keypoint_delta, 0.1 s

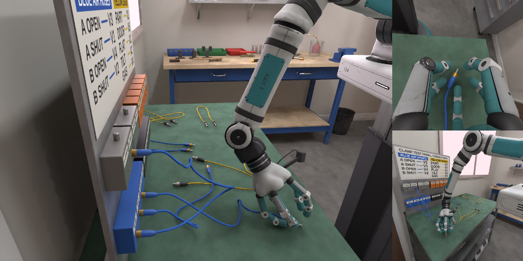R 257 487 491, 56 74 -36, -71 21 -67, 50, tips 0 -33 146, 32 -10 147, 20 27 147, -19 27 146, -32 -10 147. Base. Camera 520, 0 45 90, 100 -1 0

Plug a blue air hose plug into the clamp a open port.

R500502499498501498504499504t500501500i498500500m499498500r501499500l503501500 B500500500
